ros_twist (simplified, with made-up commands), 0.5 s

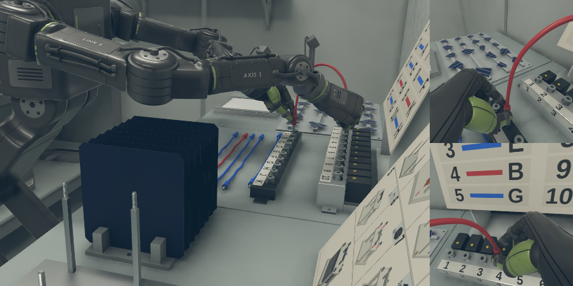R 726 4 106, 12 68 -73, 98 -19 -2, 0, tips 15 36 124, 17 57 126, 6 45 62, -10 43 56, -22 41 51. L 598 105 83, 61 -13 -78, -35 -93 -12, 0, tips 17 -36 124, 16 -56 126, 6 -45 63, -10 -43 56, -22 -42 51. Base. Camera 625 -1110 391, -18 94 -31, 98 19 2

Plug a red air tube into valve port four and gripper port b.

right_twist: {linear: {x: -0.002, y: -0.002, z: -0.024}, angular: {x: -0.01, y: -0.02, z: 0.00}}
right_gripper: {position: 0.000}
right_thumb: {thumb_x: 0.000, thumb_y: 0.000, thumb_z: 0.000}
right_index: {index_x: 0.000, index_y: 0.000, index_z: 0.000}
right_middle: {middle_x: 0.000, middle_y: 0.000, middle_z: 0.000}
right_ring: {ring_x: 0.000, ring_y: 0.000, ring_z: 0.000}
right_little: {little_x: 0.000, little_y: 0.000, little_z: 0.000}
left_twist: {linear: {x: -0.001, y: -0.001, z: -0.024}, angular: {x: 0.03, y: 0.02, z: 0.00}}
left_gripper: {position: 0.001}
left_thumb: {thumb_x: -0.002, thumb_y: -0.001, thumb_z: -0.001}
left_index: {index_x: 0.000, index_y: 0.000, index_z: 0.000}
left_middle: {middle_x: 0.000, middle_y: 0.000, middle_z: 0.000}
left_ring: {ring_x: 0.000, ring_y: 0.000, ring_z: 0.000}
left_little: {little_x: 0.000, little_y: 0.000, little_z: 0.000}
cmd_vel: {linear: {x: 0.000, y: 0.000}, angular: {z: 0.000}}
